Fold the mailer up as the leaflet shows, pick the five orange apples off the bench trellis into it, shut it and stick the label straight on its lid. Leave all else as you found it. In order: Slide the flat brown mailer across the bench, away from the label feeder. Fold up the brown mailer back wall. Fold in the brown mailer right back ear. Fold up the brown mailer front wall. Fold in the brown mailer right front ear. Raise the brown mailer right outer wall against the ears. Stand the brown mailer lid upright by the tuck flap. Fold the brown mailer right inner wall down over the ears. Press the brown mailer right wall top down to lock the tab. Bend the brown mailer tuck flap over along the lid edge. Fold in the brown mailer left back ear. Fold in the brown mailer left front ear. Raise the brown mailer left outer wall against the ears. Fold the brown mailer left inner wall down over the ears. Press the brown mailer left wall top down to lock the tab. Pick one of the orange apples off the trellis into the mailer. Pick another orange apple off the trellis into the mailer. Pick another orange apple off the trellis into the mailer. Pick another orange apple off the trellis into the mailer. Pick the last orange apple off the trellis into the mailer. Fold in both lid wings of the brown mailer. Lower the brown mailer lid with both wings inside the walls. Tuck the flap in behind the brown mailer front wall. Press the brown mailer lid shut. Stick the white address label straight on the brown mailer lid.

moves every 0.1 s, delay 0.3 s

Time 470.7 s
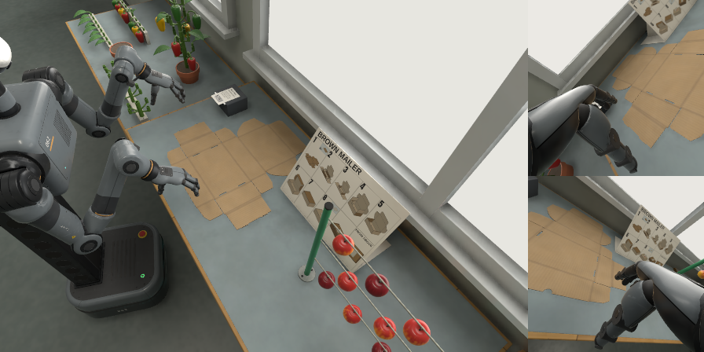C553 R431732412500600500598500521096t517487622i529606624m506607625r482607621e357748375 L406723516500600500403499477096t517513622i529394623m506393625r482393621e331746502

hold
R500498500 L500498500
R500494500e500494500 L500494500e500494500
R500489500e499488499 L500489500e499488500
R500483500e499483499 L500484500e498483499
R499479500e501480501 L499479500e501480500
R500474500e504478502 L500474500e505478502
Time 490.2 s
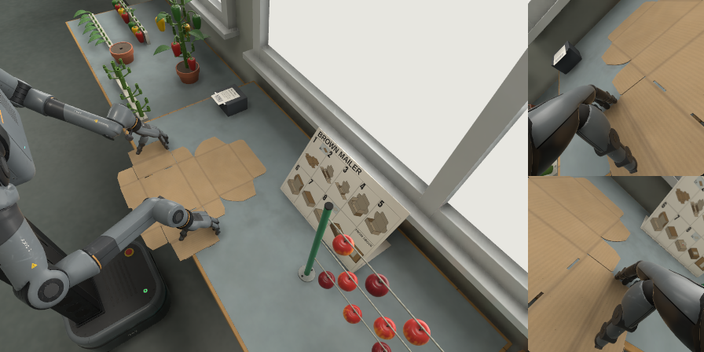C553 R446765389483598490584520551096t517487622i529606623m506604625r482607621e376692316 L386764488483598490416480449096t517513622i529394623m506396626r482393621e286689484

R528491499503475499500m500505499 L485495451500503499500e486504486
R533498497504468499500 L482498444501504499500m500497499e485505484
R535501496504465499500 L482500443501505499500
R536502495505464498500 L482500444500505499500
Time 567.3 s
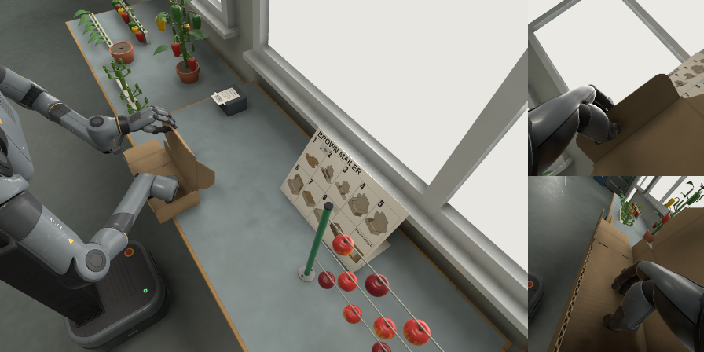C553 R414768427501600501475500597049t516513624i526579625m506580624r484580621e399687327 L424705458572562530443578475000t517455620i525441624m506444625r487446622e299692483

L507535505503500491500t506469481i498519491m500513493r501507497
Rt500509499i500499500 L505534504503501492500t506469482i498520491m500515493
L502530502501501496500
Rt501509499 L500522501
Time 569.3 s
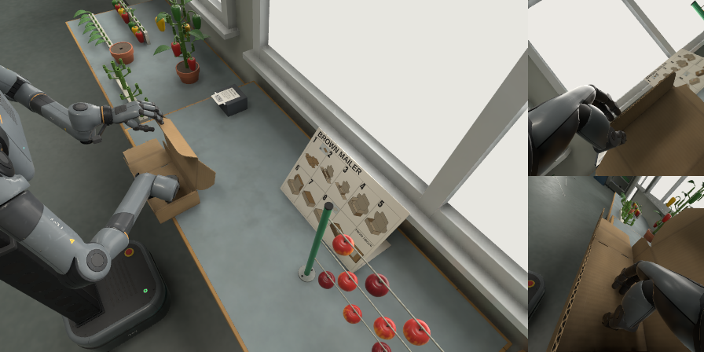C553 R414768427501600500475500597048t517515624i527580624m506579624r484580621e399687327 L405702463555581519423559475043t516481624i526421625m506422625r485423622e282682492

L480524542497512534500t501519499i502483498m500482500r498482500e511429540
L480525543497512533500t501514498i501489498m500487500r499489499e518435530
L480525543496512532500t500507498r499492499
L483527541496513529500i500499500
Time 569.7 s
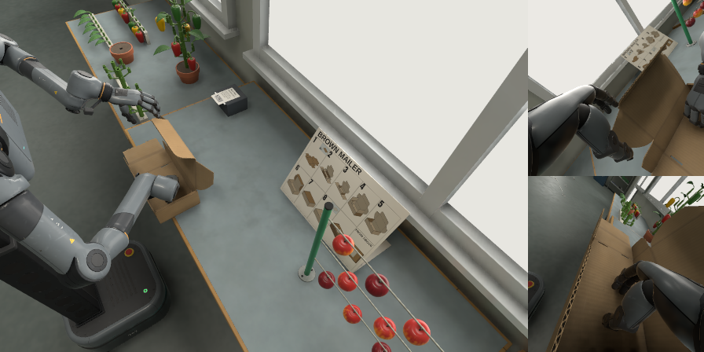C553 R414768427500600501475500597048t517514623i526579625m506580624r484580621e399687327 L394710479516598508402517490090t517506624i529398625m506401625r483401622e281654511

Ri500502500 L489532539498516524500
Rt499507500 L495539537498519516500
L501545535498523507500
Ri500502500 L506548534499526500500
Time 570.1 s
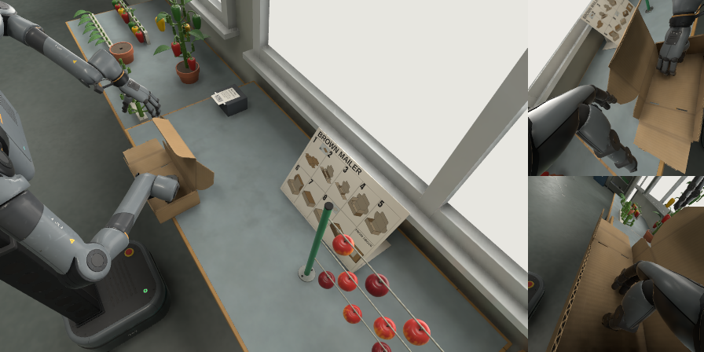C553 R414768427500600500475500597048t517514624i526579625m506580624r484580621e399687327 L384722496476597505404475511096t517512622i529393623m506394625r482394621e290640517

L509549533499527497500
L509547531499525496500
L508539526499521496500
Ri500503500 L506528519499515497500
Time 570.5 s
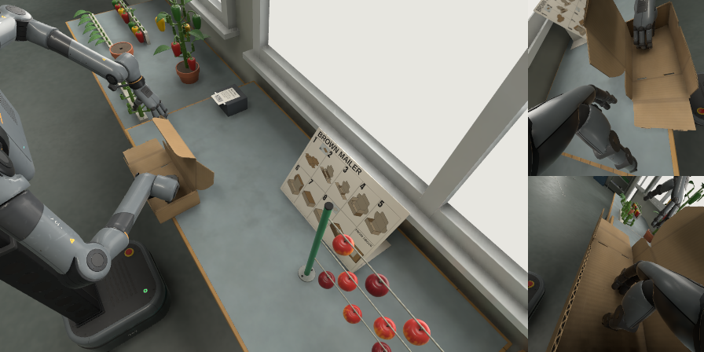C553 R414768427501600500475500597048t517514624i526579625m506580624r484580621e399687327 L385742511475596512416472546096t517513622i529394623m506394625r482394621e300648516

R500510499502500501500 L503514509
L501504503501502500500
hold
Ri500499500
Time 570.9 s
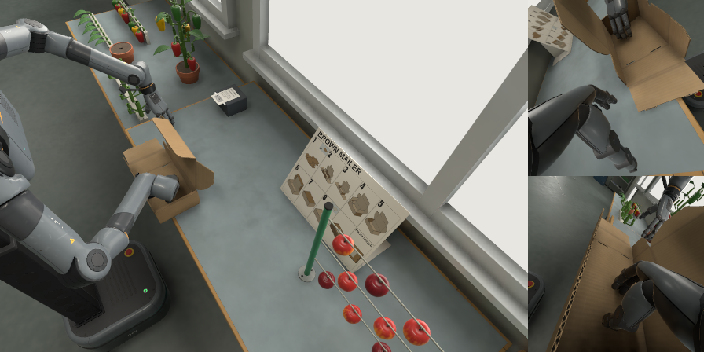C553 R414768428500600500475500597049t517514624i527580625m506580624r484580621e399687327 L388754519482597515427477564096t517513622i529394623m506394625r482394621e308655514

Ri500498500 L502501501
hold
Rt498507499i500498500 L502502501
Ri500498500 L502502502
hold
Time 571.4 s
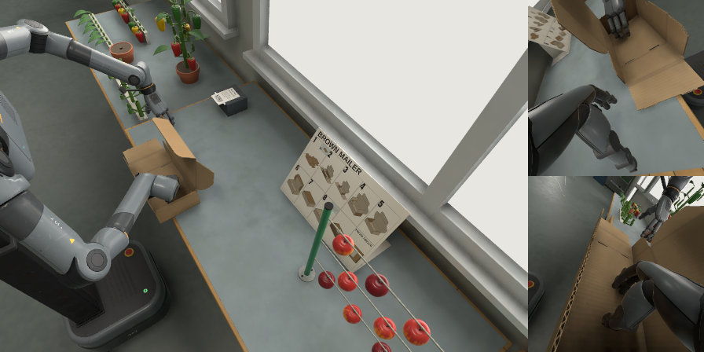C553 R414768428500600500475500597050t517514624i527581625m506580624r484580621e399687327 L388754519482597516427476564096t517513622i529394623m506394625r482394621e307655514

Ri500498500
hold
Ri500498500
Lt500499500i501493497m500491498r499492498
Ri500497500 Lt500501500i501490495m500483494r498483493
Lt500501500i501493496m500483494r498484493
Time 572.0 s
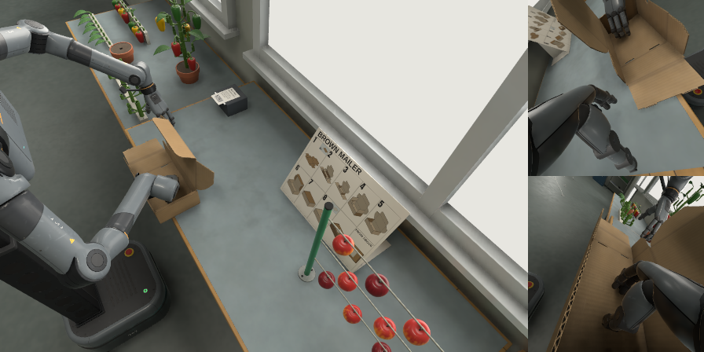C553 R414768428500600501476500597050t517513623i527580625m506580624r484580621e399687327 L388754520482597516427476564096t517513622i529394623m506394625r482394621e308655514

Li501493496m500483493r498484491
Li501489493m500484491r498485490
Rt499508500 Li501488492m500485491r498485489
Li501489492m500488493r499486488
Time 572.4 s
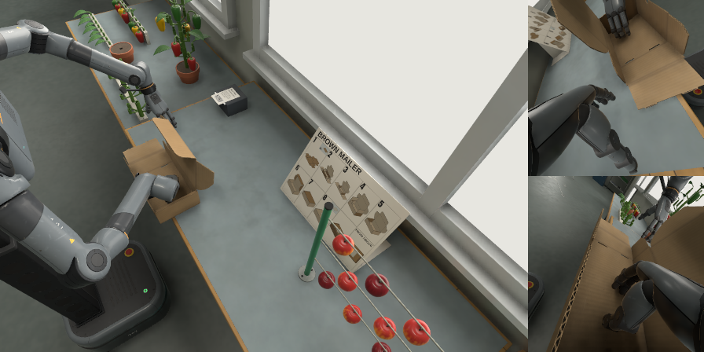C553 R414768428500600501476499597050t517513623i527580625m506580624r484580621e399687327 L388754519482597516427476564096t517514622i530385619m506375619r480376613e308655514

Li501488491m500493496r499490491
Li501488489m500495497
Li501489490m500495497
Rt499509500 Li501491491r500499499
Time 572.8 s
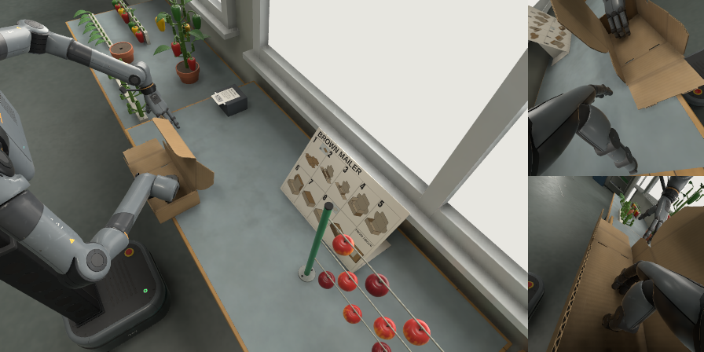C553 R414768428500600500476500597049t517513623i526579625m506580624r484580621e399687327 L388754519482597516427476564096t517513622i532370609m506358610r478358599e308655514

Lm500496497r500499498
Lm500496497
Ri500499501 Li500499499m500496497r500498498
L502501500i500499498m500496497r500497496e496508497
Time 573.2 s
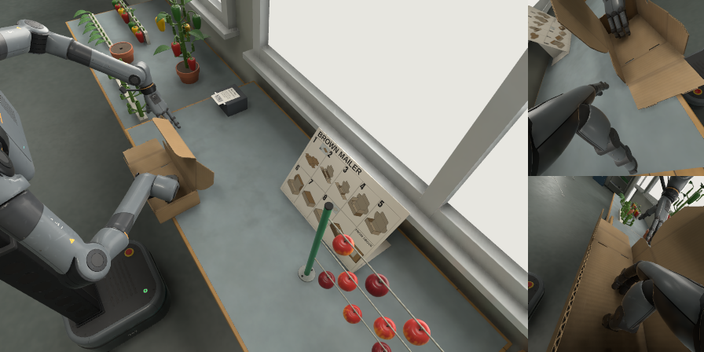C553 R414768428500600500476500597049t517514624i526579625m506580624r484580621e399687327 L388754519482597516427476564096t517513622i533357597m506353606r478355597e308655514

Ri500500501 Lm500497497e492517493
Ri500501500 L502502500m500498498r500501500e491522490
Li500497496r500502502e492523488
Le493524487
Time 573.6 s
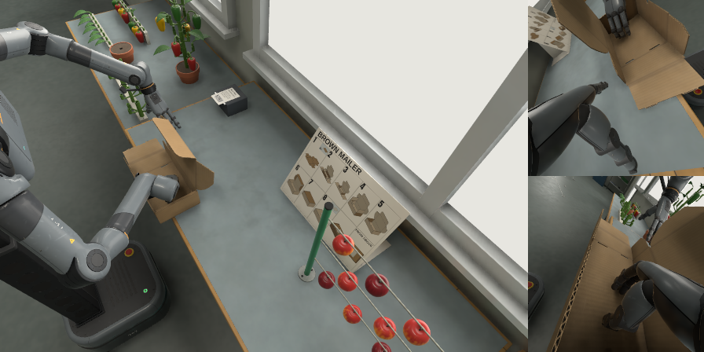C553 R414768428500600501476499597048t517514624i526578625m506580624r484580621e399687327 L388754519482597516427476564096t517513622i533358597m506348602r478354595e306659512

Le494524486
Ri500502499 L502501500e496525484
L503501500e498524482
L502502501e499518486
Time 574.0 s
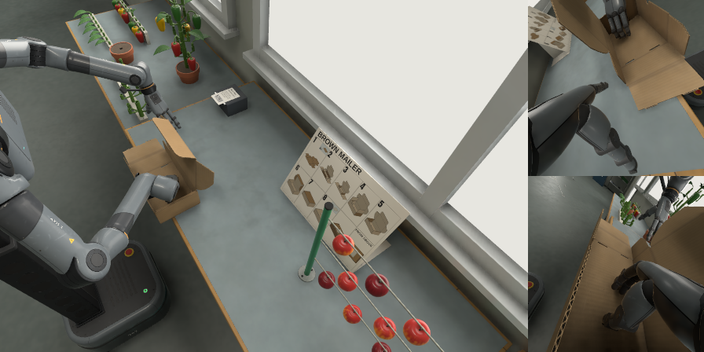C553 R414768427500600501476499597048t517514624i526578625m506580624r484580621e399687327 L388754519482597516427476564096t517513622i533357596m506347601r478356597e303669507

Le500508493
hold
Rt499507499i500499500
hold
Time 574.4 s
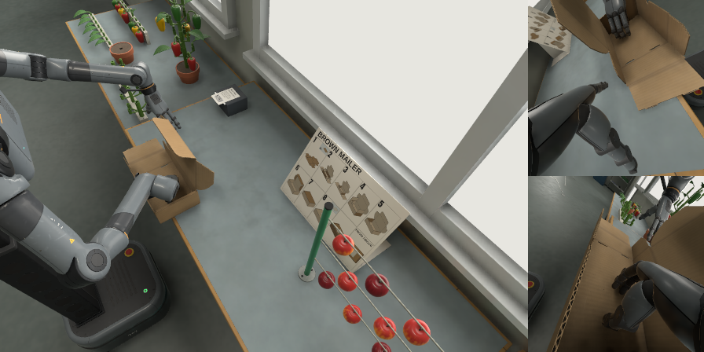C553 R414768427500600500476500597049t517514624i527580624m506580624r484580621e399687327 L388754519482597516427476564096t517513622i533356596m506347601r478356597e302676501

hold
Ri500500501 L504504499499501499500
L507510496
L511516492498502498500
L514520490497503497500
L513520490497502497500
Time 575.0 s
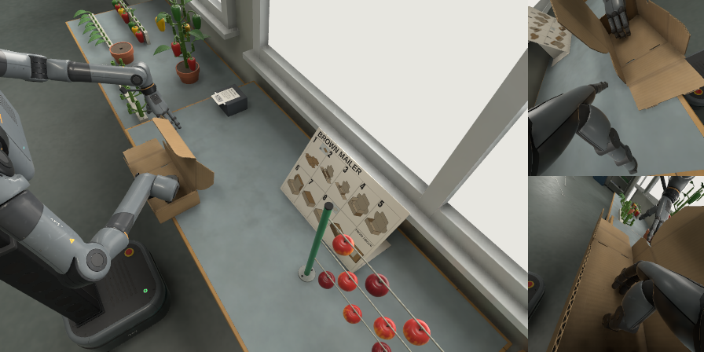C553 R414768427500600500476500597049t517514623i527580625m506579624r484580621e399687327 L388755519483597515427477565096t517513622i533356596m506347601r478356597e303677500

L511516493498502498500
Rt499507500 L504511493
L498507490501501501500
L486502487503502503500
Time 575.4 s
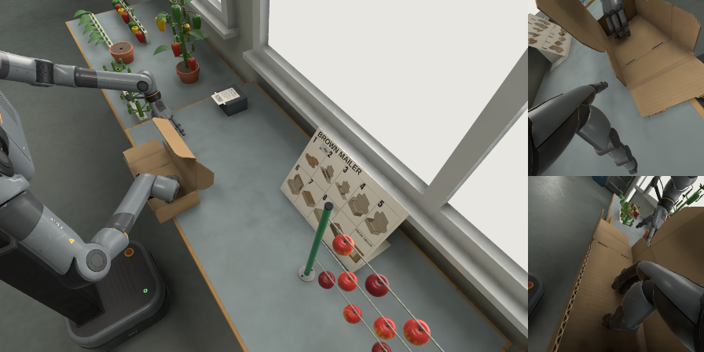C553 R414768427500600501476499597049t517514623i526579625m506580624r484580621e399687327 L393763514487598512429482568096t517513622i533356596m506347601r478356597e309680497

L474497486504503504500
L471496480503504503500
L475498472501504502500
L481499466i501496493
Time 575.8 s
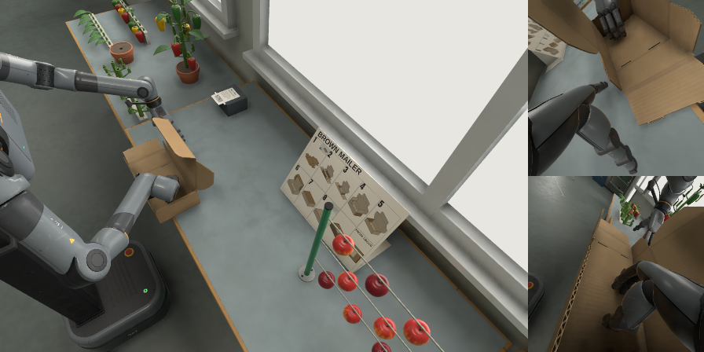C553 R414768428500600501476499597049t517514623i526579625m506580624r484580621e399687327 L390765509485598515431479569096t517513622i533356595m506347601r478356597e302681497

Rt499508500 L485498463
Ri500502499 L490498461499499500500
L494499461499498500500i501496493
L500502461499498500500
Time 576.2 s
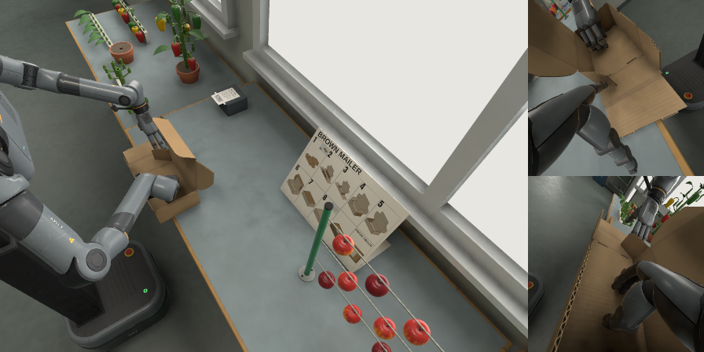C553 R414768428500600501475499597049t517513623i526579625m506580624r484580621e399687327 L379763496484597518434475571096t517513622i534355595m506347601r478356597e290681495

Ri500500501 L507503462500498500500i500498497
L516503470500498500500i500500501
L525503481500498501500m500499499
Rt499508500i500499500 L528503492i500502502r500498498
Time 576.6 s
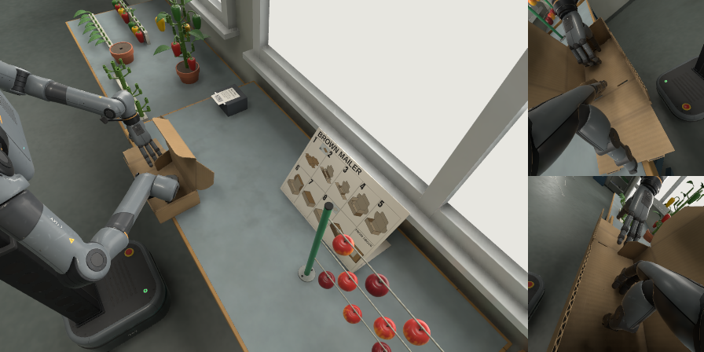C553 R414768428500600500475500597050t517514624i527581624m506580624r484580621e399687327 L377763479484597517432476569096t517513622i534353592m506348602r478356597e287685490

L526503501499499500500i500503504r500498497
L518502503r500497497
hold
L500494501i500501501m500501501
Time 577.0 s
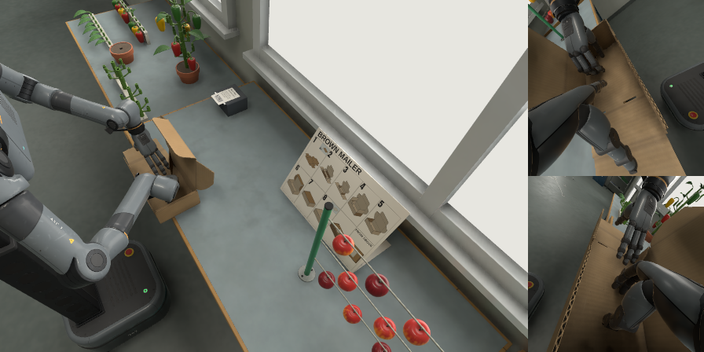C553 R414768428500600501476499597049t517514624i527580625m506580624r484580621e399687327 L386763472482597517431475568096t517513622i534355594m506346601r478356597e296688487

L495485500r500499498
Rt499507500 L489476503r500497496
L484469508r500496494
L483469512r500498496
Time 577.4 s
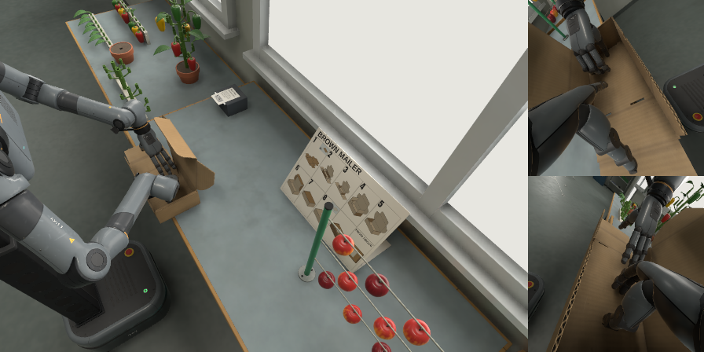C553 R414768428500600500476500597049t517514624i527580625m506580624r484580621e399687327 L388761472483597516430476568096t517513622i533357597m506347601r478354595e296688488

L486475512r500498497
L482485510500498500500r500499499
L473495508499494500500r500500499
Rt499507499 L461501509498491499500r500502503
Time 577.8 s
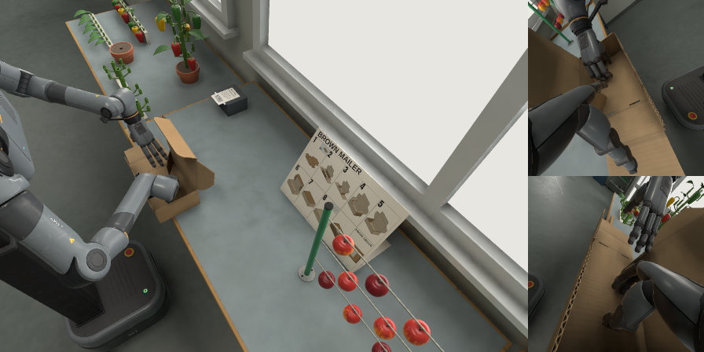C553 R414768428500600500476500597049t517514624i527580625m506580624r484580621e399687327 L381748475483597517430476567096t517513622i533357596m506347602r478353593e287682493

Ri500499499 L450503511498488499500r500504505e445481488
L444503511498486499500
L443503511499486498500
Ri500501500 L446504507499487499500r500501501
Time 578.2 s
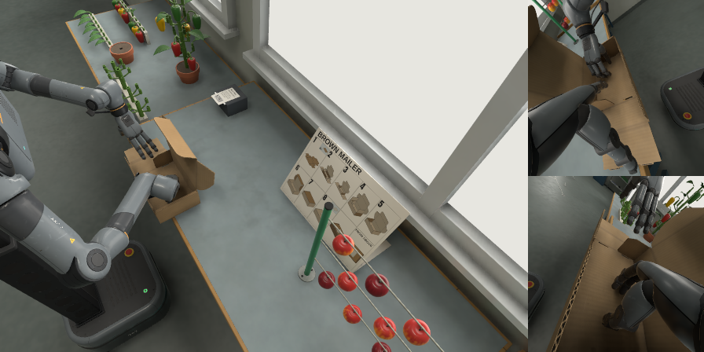C553 R414768428500600500476500597049t517514624i527580625m506580624r484580621e399687327 L367746479484598513423479560096t517513622i533357596m506347602r478353593e268676490

Ri500501501 L450505500499488500500e457470474
L459507486500488501500
L468509470500489502500
L478512462501491502500
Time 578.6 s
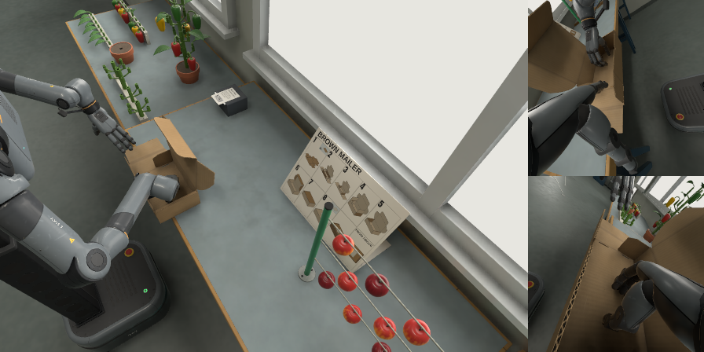C553 R414768428500600500476500597049t516514623i526579624m506580624r484580621e399687327 L342747482484598508412482544096t517513622i533357596m506347602r478356597e246662481

Rt500507500i500501500 L485515461501493503500
L495519464501495503500
L504524467501496503500
Rt500506500 L509523473
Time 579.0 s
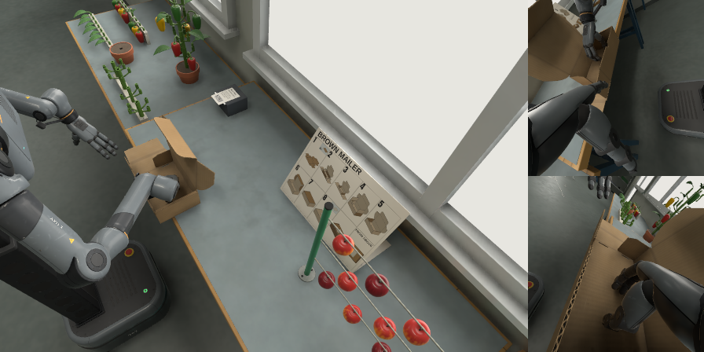C553 R414768428500600501476499597049t516514623i526579625m506580624r484580621e399687327 L328751469481598506406480529096t517513622i533357596m506347602r478356597e237662463

L509518478500499501500
L506511487500499501500
hold
hold
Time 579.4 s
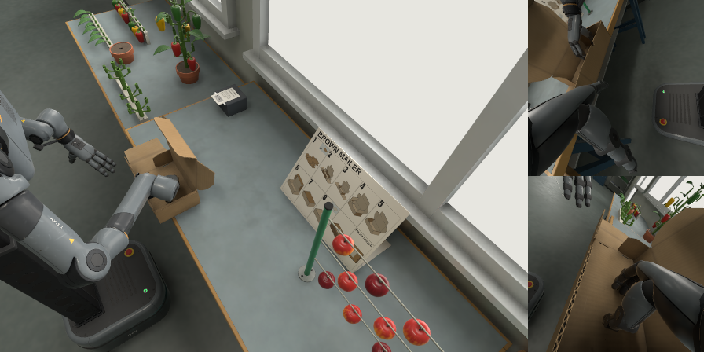C553 R414768427500600501475500597049t517514623i527579625m506580624r484580621e399687327 L329760455478597506406477524096t517513622i533357596m506347602r478356597e240671451

hold
hold
hold
L501500500
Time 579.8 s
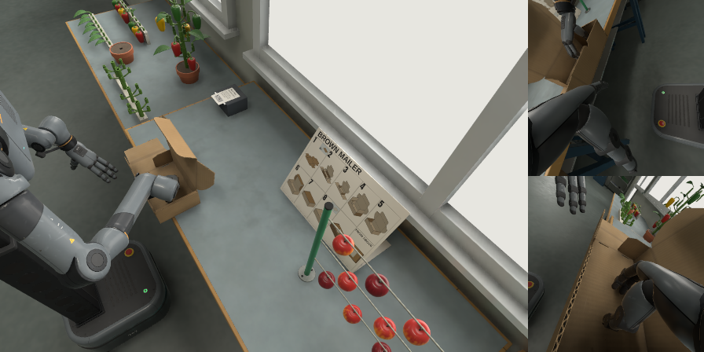C553 R414768428500600500475500597049t517514623i527579625m506580624r484580621e399687327 L330762453477597506406476523096t517513622i533357596m506347602r478356597e240672449

hold
L501500501
Rt500506500
Rt500505501i500501501
L504501503
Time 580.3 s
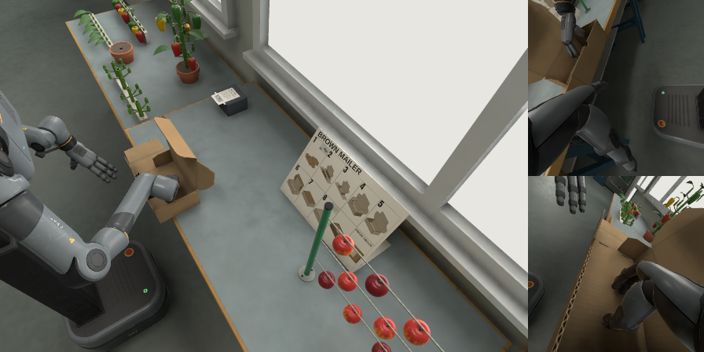C553 R414768428500600500475500597049t517514623i527579625m506580624r484580621e399687327 L330762453477597506406476523096t517513622i533357596m506347602r478356597e240672449

L511504508
Ri500502500 L518505516500501500500
L524504525499503501500e518516522
L528502532499505501500
L531499533500508500500
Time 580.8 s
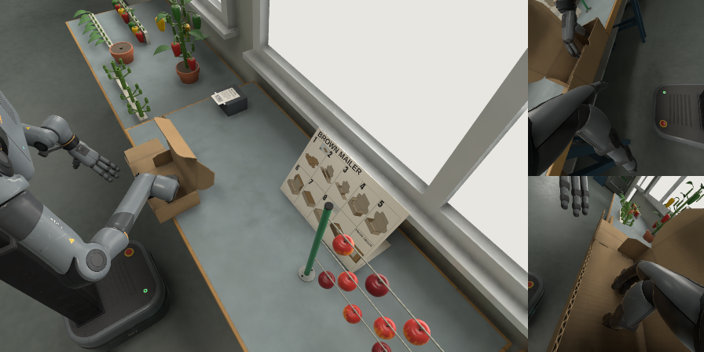C553 R414768428500600501475500597049t517514624i526579625m506580624r484580621e399687327 L333763456477597506406476524096t517513622i533357596m506347602r478356597e243675453

Rt500505499 L532498532500510500500
Ri500501499 L535497530500512500500r500499499
L537498526500513500500r500498498
L541500518500514500500m500498498
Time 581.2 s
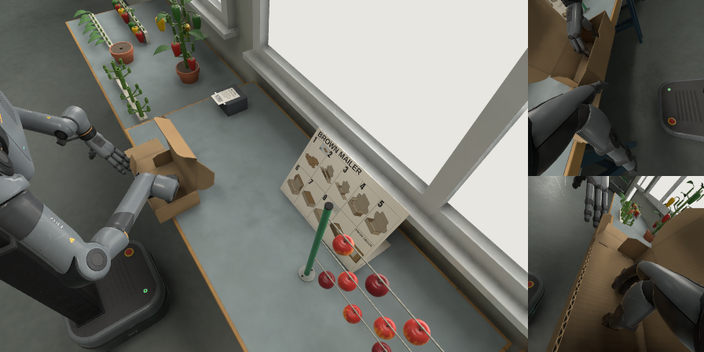C553 R414768428501600500475500597049t517514624i527580625m506580624r484580621e399687327 L346763469477597508409476535096t517513622i533357596m506347602r478357598e254681468

Rt500505500i500499500 L543501509500516500500m500497497r500501500
L543502499500518500500m500496495r500501501
L539503489500519500500m500498497e541512510
L527502477500518500500i500498497m500501500
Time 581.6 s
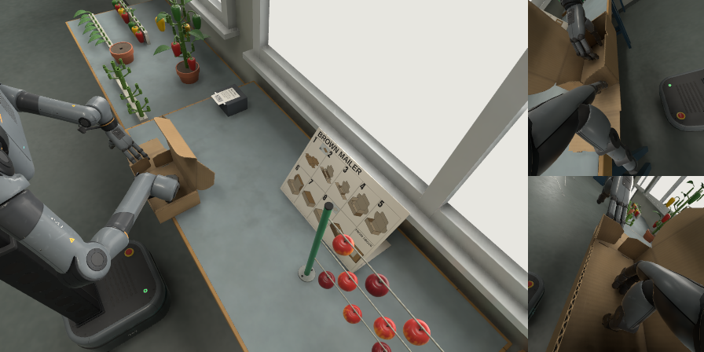C553 R414768428501600500475500597050t517514623i527581624m506580624r484580621e399687327 L363763478480597513420476554096t517513622i533358597m506347601r478355596e271685482

L513501471500515500500m500502502
L499501473500508499500i500497495
Ri500499500 L492501479
L493501490i500498498
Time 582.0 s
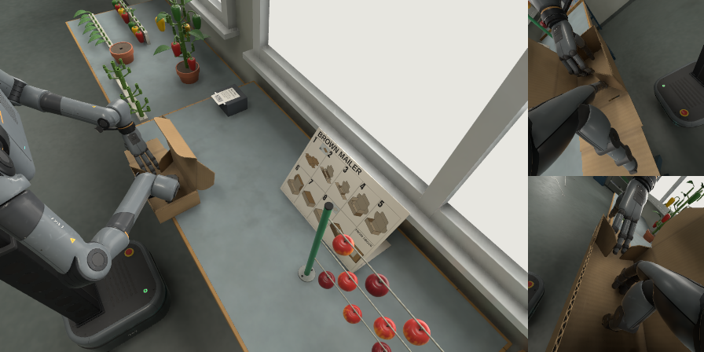C553 R414768428500600500475500597050t517513623i527580624m506580624r484580621e399687327 L375764469484597519437475573096t517513622i533357596m506346600r478356597e285689484

Ri500498500 L499499498i500500501
Ri500499501 L504491504i499504505
Ri500499501 L505480509i499504506
Rt499506501 L503471516i499504505
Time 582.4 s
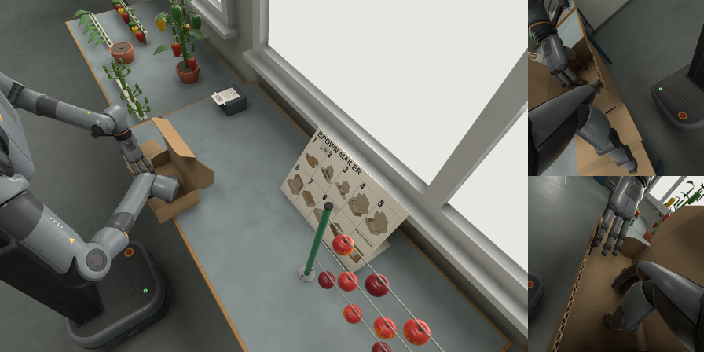C553 R414768428500600500475500597050t517513623i527580624m506580624r484580621e399687327 L372763464485597519437476574096t517513622i533356595m506347601r478356597e282689482

L500467521
L498471520i500499498
Rt499506500 L494480517499499501500i501495494
L483492513498494500500i501495494
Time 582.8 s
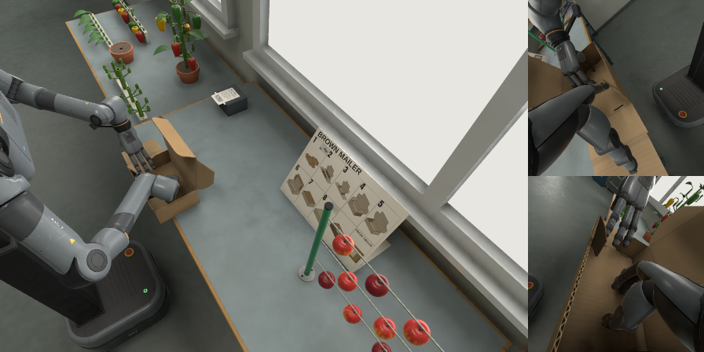C553 R414768428500600501475499597049t517514624i526579625m506580624r484580621e399687327 L373751470485597519438476575096t517513622i533363603m506347601r478356597e281685488

L471502510497488498500i501495494e461489489
Rt498506499 L458508511497483496500i501495494e447484480
Ri500500499 L449510512497481495500e441476475
L447510512496480495500i501495493e443471471
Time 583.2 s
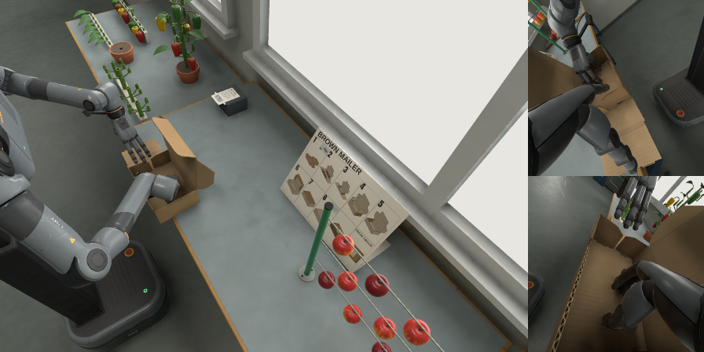C553 R414768428500600500475500597049t518514624i526579625m506580624r484580621e399687327 L365747476485598515431479569096t517513622i533361601m506347601r478356597e271680488

L449512511496480495500i500497495e451471467
L453520506496480494500
L457527500497481493500
L461532496498482492500i500497496
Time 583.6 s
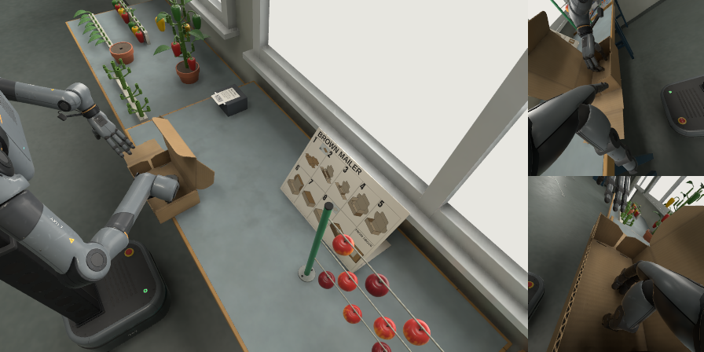C553 R414768428500600500476500597049t517514623i526579624m506580624r484580621e399687327 L342751480491599506412489546096t517513622i533357597m506347601r478356597e246668475

L464533494498483492500
L470529494498486493500
Ri500501501 L479521495498490495500
L491511498
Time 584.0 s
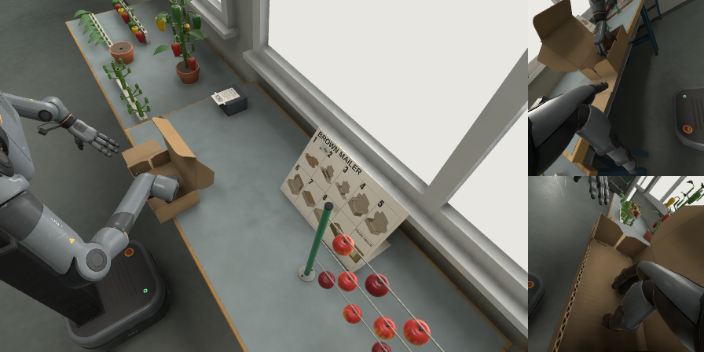C553 R414768428500600500476500597049t517514623i527579624m506580624r484580621e399687327 L324763478502600500402502520096t517513622i533357596m506347601r478356597e236661460

L499504500500499500500
hold
Rt498506500
L502502500500499500500i500499498
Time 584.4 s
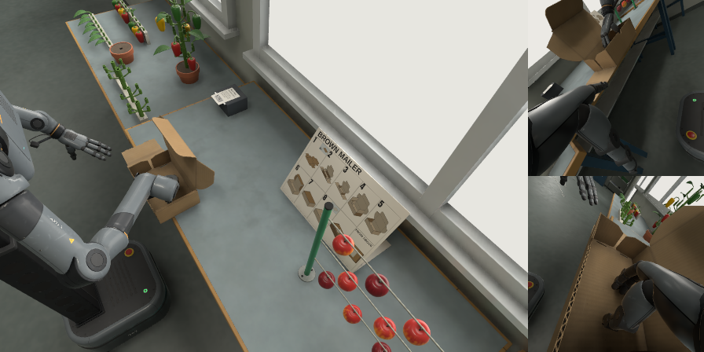C553 R414768428500600501476499597049t517514623i526579625m506580624r484580621e399687327 L318769477508600499401508511096t517513622i533356596m506347601r478356597e234659460

L503509497500496499500
Ri500502500 L505518493500493498500
L507526489500489497500
L509528488500487497500i500497496
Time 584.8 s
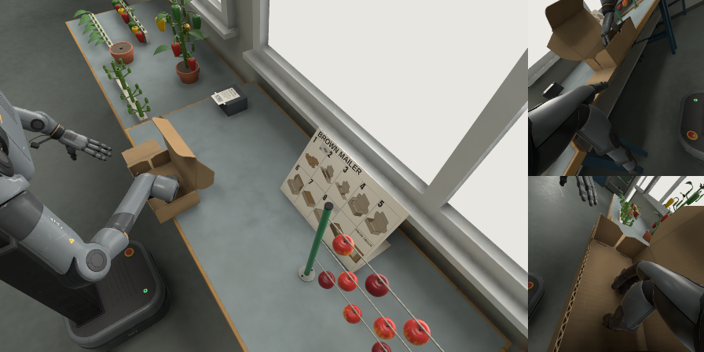C553 R414768428500600501476499597049t517514624i526579625m506580624r484580621e399687327 L319771476508600500401508508096t517513622i533357597m506347601r478356597e235661457

L512525491500488497500
Rt498505500i500502499 L517518495500491498500
L522509503500495499500
L526502509500497500500e518520478
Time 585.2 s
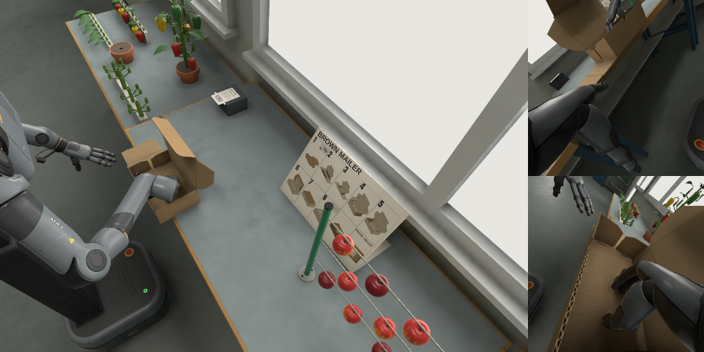C553 R414768427500600501476499597049t517514624i526579625m506580624r484580621e399687327 L322782471513599501401513491096t517513622i533357596m506347601r478356597e239671445

Ri500500501 L527500511500498500500e520520479
Ri500499501 L524497510e517515485
L515490510500500501500i500499498e508506493
L506482511500501502500e499499497
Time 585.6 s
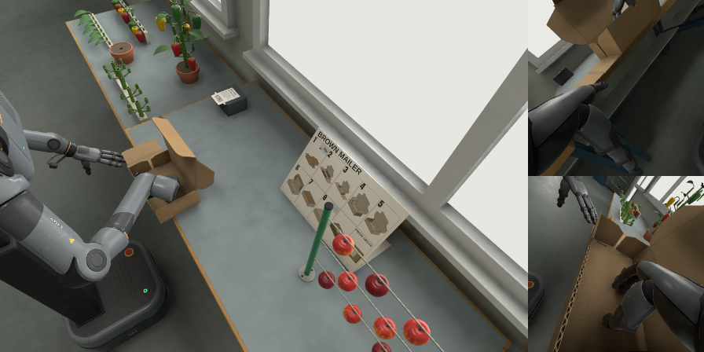C553 R414768428500600500476500597050t517514624i527581624m506580624r484580621e399687327 L332784474514599502402514485096t517513622i533356596m506347601r478356597e247680436

Ri500499500 L504475511500502503500m500499500e496496498
Ri500498500 L508472509500503503500m500501501e497496497
L517473500500504501500i500497496m500500501e501500496
L524478494500507500500
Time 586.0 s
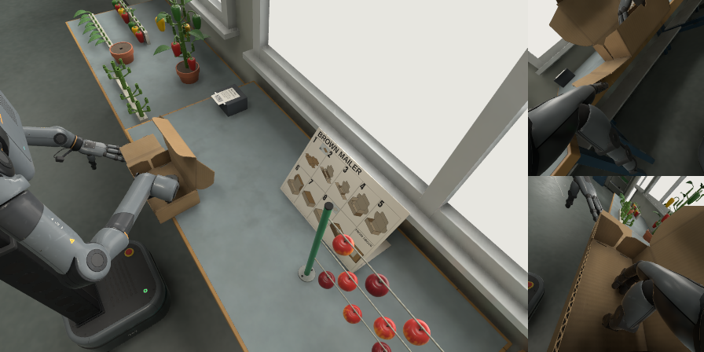C553 R414768428500600501476500597050t517514624i527581625m506580624r484580621e399687327 L335777478512599502402512486096t517513622i533357597m506347602r478356597e248681434

Ri500498499 L529485495500513500500i501495493m500499499
L531492499500519500500m500500499
L530497504500522500500m500498497
Ri500501500 L527499507499522500500i501495493m500496494e515507553
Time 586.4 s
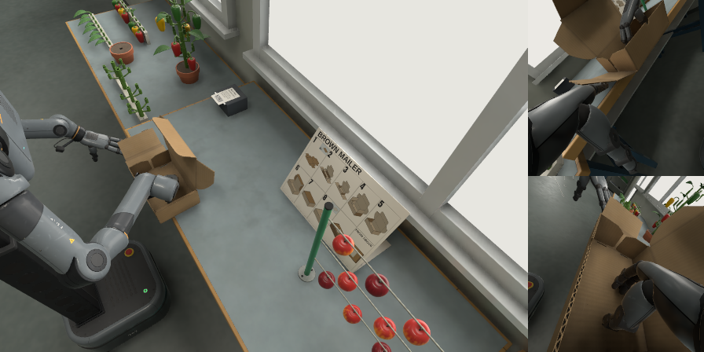C553 R414768428500600501476499597049t517514624i527579625m506580624r484580621e399687327 L344767477511599501401511498096t517513622i533357597m506347602r478356597e249682437

L525498509499522501500
L525497508500522501500
L524496509500522500500i501496493
L523496508499521500500i501496493
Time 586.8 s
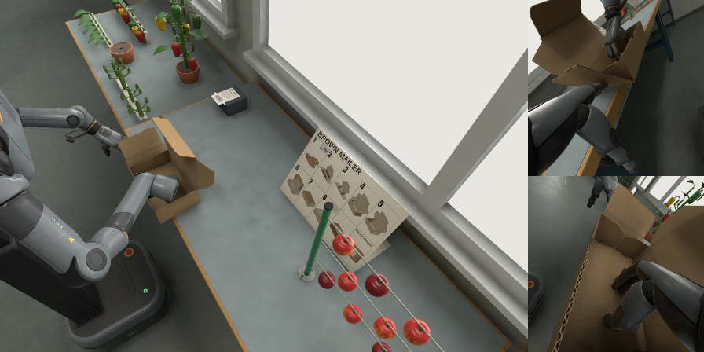C553 R414768428500600500476500597049t517514624i526579624m506580624r484580621e399687327 L356766479510599497406510531096t517513622i534354593m506348603r478356597e255685459

L523494507499521500500
L521490505500519500500
L515480503500513500500i501496493
Ri500501501 L509473501500506501500m500496494
